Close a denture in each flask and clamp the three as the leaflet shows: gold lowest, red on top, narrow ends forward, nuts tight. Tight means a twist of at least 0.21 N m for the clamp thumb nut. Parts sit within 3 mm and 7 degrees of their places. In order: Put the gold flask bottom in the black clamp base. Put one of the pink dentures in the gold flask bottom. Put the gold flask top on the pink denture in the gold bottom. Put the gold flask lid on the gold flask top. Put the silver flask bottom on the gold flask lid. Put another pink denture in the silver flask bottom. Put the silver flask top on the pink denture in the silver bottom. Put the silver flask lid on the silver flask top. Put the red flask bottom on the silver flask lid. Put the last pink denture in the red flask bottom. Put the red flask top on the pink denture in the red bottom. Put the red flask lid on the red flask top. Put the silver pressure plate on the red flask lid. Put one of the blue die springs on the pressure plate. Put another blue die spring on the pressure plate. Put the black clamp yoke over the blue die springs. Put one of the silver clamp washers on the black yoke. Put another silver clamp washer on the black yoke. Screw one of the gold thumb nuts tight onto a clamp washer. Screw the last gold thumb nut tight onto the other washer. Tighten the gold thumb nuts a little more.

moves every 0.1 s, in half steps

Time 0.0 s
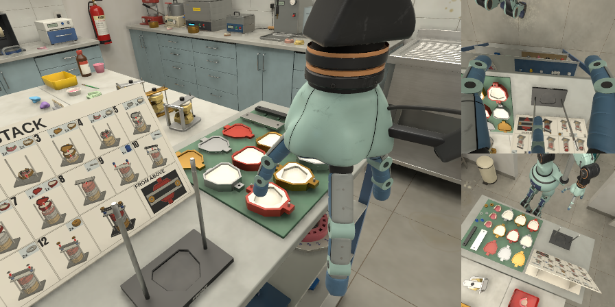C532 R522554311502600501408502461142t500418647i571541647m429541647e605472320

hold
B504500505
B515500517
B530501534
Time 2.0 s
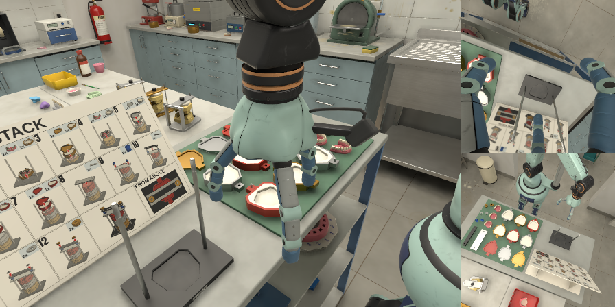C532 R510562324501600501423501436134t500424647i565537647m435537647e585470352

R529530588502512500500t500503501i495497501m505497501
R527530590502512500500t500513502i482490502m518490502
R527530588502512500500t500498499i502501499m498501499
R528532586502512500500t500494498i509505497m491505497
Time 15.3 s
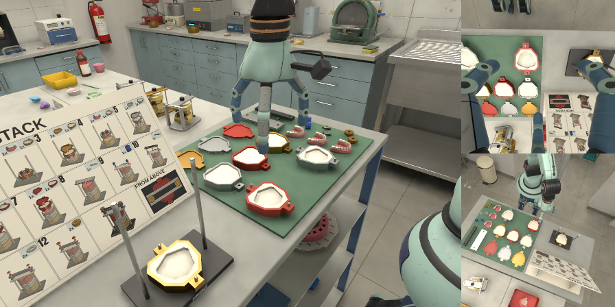C532 R514558370499600499406499466124t500430647i561535647m440535646e595468360

R556538582
R558538584502498498500
R558538584
R558538584
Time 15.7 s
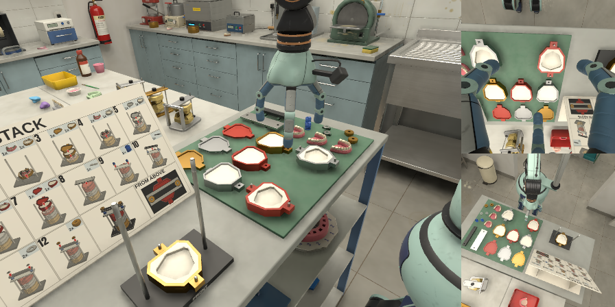C532 R527566389500600500406500465124t500430647i561535647m440535646e600467360

R556536582502498500500
R556536582
R558538582502498498500
R558540586
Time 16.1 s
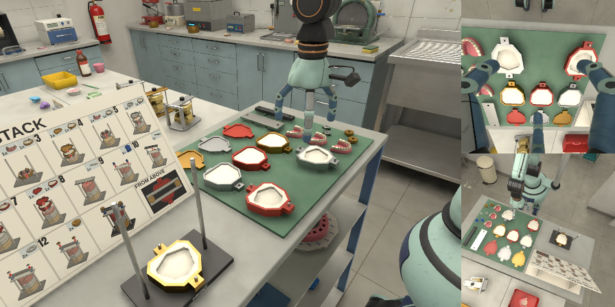C532 R540574407500600499407499463124t500430647i561535647m440535646e600467361

R556538588
R554536585502498498500
R554536585
R552538585
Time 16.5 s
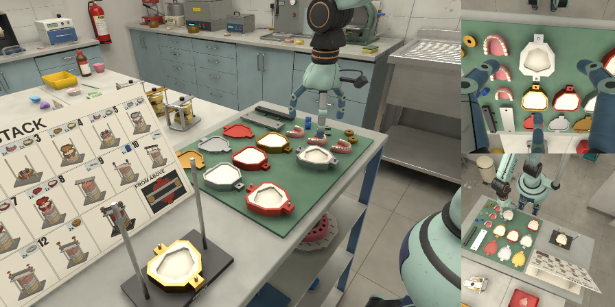C532 R552582425500600499407500463124t500430647i561535647m440535646e595469367

R554542585502498500500
R556544584
R553546579
R539552561
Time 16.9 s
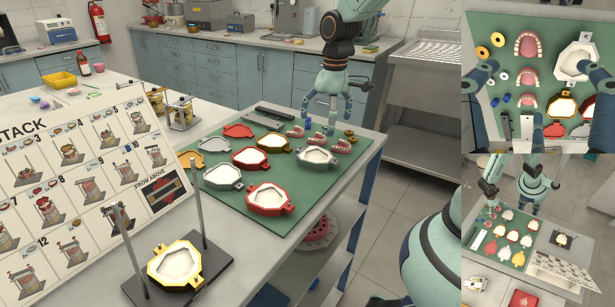C532 R563592442499600499408499462124t500430647i561535647m440535646e591473380

R521554539
R509546521
R503532508
R502516502
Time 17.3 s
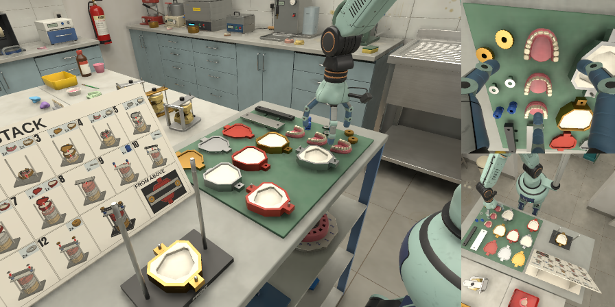C532 R565601446500600500408500462124t500430647i561535647m440535646e589477388

hold
hold
R496502498500504500500t500504500i495497500m506497500
R494502497500508500500t500510500i490494500m511494500
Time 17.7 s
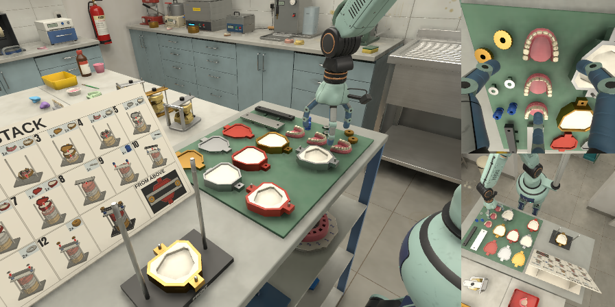C532 R565601446500600500407500464119t500432647i559534647m442533646e589477389

R496502500500508500500i490494500m511494500
R496502500500508500500t500508500i490494500m511494500
R498506500t500506500i490494500m511494500
R500510500t500505500i490494500m511494500
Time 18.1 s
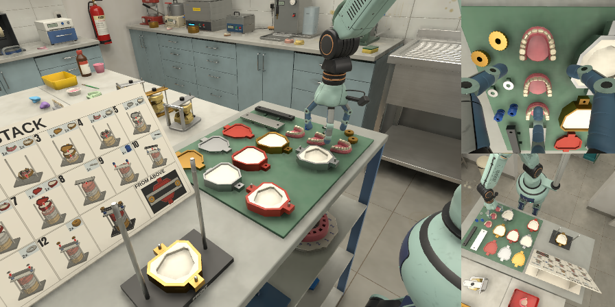C532 R564602446500600500405500468092t500442647i546527647m456526646e588477389

R500516502t500506500i490494500m511494500
R500520502t500508500i490494500m510494500
R500520500t500509500i490494500m510494500
R500520498t500509500i490494500m510494500
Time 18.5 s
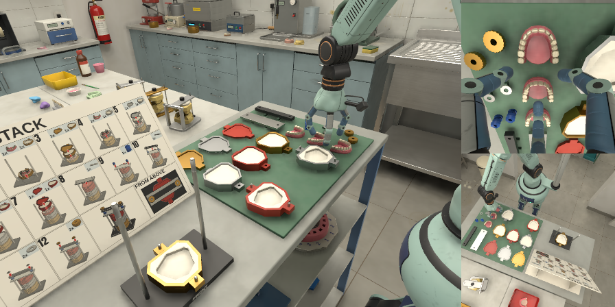C532 R564606446500600500405500468068t500451647i535520647m468519647e587479392

R500516498t500511500i489494500m510494500
R500512500t500512500i489494500m510494500
Rt500512500i490494500m504497500
Rt500513500i495497500m504497500
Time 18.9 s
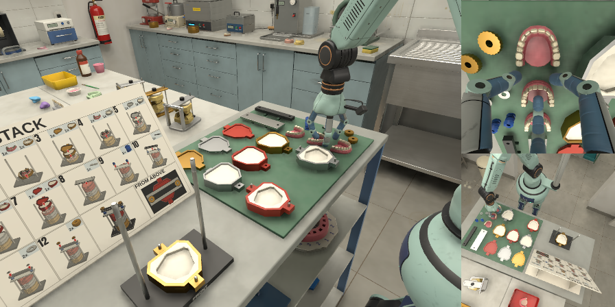C532 R564608446500600500405500468042t500465647i523513647m477513647e586480393

R500500500t500513500i496498500m503498500
Rt500503499i496498499m505497499
Rt500505498i490494497m510494497
Rt500503499i498499499m502499499
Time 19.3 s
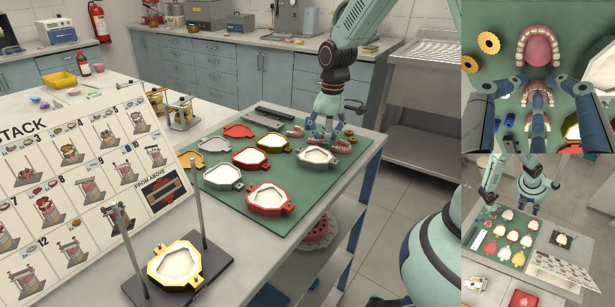C532 R564608446500600500405500468027t500474646i516509645m484509645e586480393

Rt500504501i498499501m502499501
Rt500503501i499499502m501500502
Rt500504500i498499501
Rt500505500i496497500m504498500
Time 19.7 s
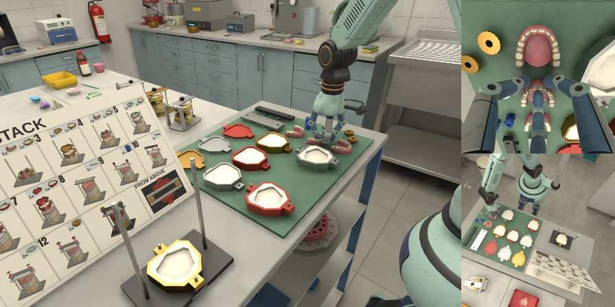C532 R564608446500600500405500468022t500479646i515509647m485509647e586480393

Rt500505500i495497500m505497500
Rt500504500m505497500
Rt500505500i495497500m505497500
Rt500505500i499500499m500500499
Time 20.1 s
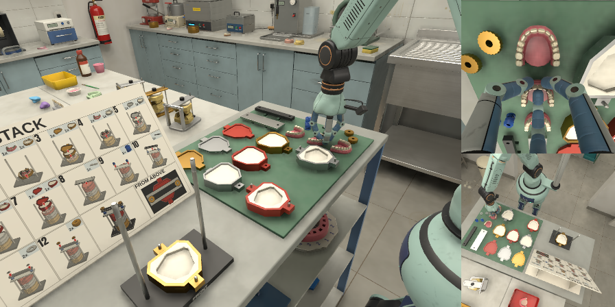C532 R564608446500600500405500468013t500484647i512506648m488507648e586480393

Rt500505500m500500499
Rt500502499i493497497m507496497
Rt500505496i488494494m513492493
Rt500508494i484491491m518489490
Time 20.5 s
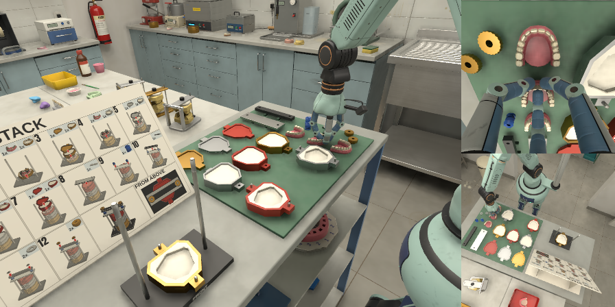C532 R564608446500600500405500468011t500486646i511505647m488506647e586480393

Rt500509495i485493492m517491491
hold
Ri486496493m516493492
Rm516493491
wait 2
R498492502
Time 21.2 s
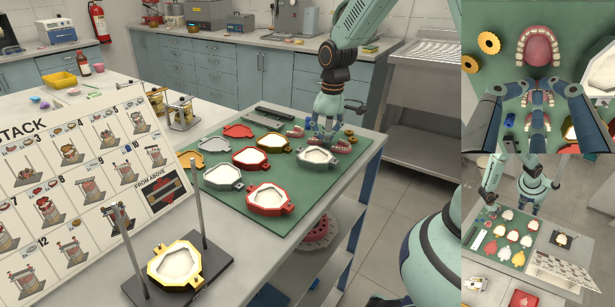C532 R564608446500600500405500468009t500486646i510504646m489505647e586480393

R498482500
R498466498
R497450492i485497493
R485440478
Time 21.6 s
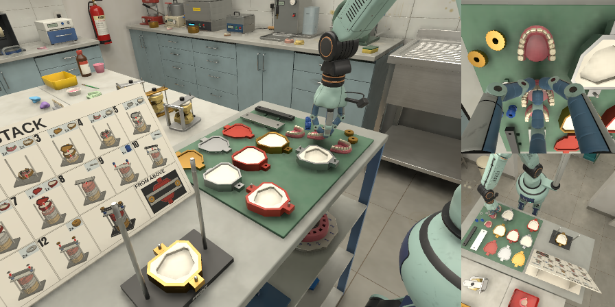C532 R564601445500600500405500468009t500487645i510504646m489506647e588477388

R469438460
R455444444
R446452433
R440456428498502500500
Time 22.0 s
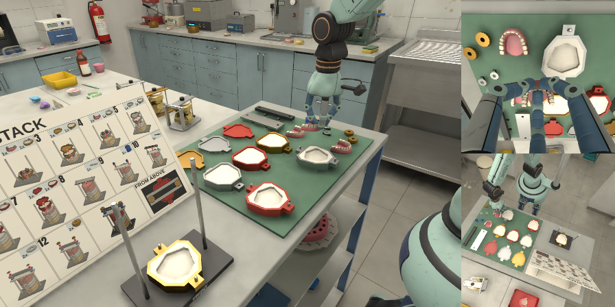C532 R555589434500600501405500468009t500487645i510504646m489506647e591472376

R441458426
R441460424
R443460424
R441460424i484498492m517492490
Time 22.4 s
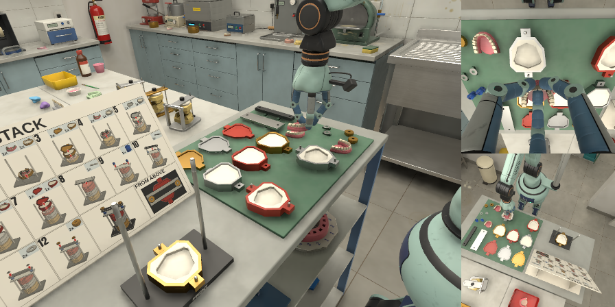C532 R542580418500600501405501469009t500487645i510504646m489506647e594469367

R437460424
R437460424
R439458426
R439456424
